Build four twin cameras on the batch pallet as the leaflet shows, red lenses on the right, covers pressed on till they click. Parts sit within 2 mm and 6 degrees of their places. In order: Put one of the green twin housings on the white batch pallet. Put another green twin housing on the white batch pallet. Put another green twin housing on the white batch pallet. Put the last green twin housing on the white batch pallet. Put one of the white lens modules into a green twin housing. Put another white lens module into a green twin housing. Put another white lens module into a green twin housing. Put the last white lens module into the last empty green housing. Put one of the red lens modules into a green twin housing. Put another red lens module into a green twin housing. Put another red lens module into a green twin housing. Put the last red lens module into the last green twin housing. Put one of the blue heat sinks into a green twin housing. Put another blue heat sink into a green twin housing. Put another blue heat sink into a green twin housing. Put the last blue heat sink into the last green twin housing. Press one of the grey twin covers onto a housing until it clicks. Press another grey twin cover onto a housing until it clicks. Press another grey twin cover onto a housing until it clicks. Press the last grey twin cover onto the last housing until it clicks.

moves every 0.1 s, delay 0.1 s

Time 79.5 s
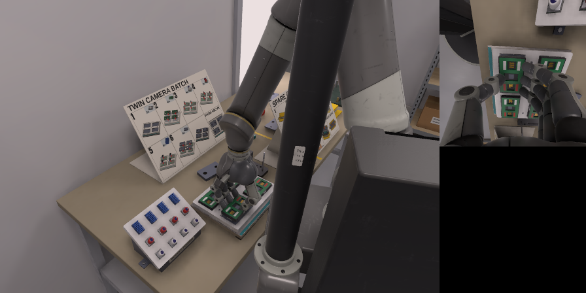C536 R513664410500600500421500561031t500472676i530526678m500526678r470526678e550507385

R500502500
R499505500
R499506500500500501500
R500506500
R501505500
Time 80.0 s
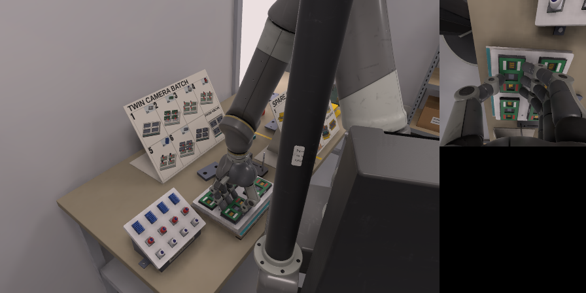C536 R513666410500600500421500561031t500472676i530526678m500526678r470526678e549508387

R500503500
R500501500
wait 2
Rt500508498i500496499m500496499r500496499
R500500500t500501498i500501499m500501499r500501499
Rt500495500i500506500m500506500r500506500
Rt500492500i500508500m500508500r500508500
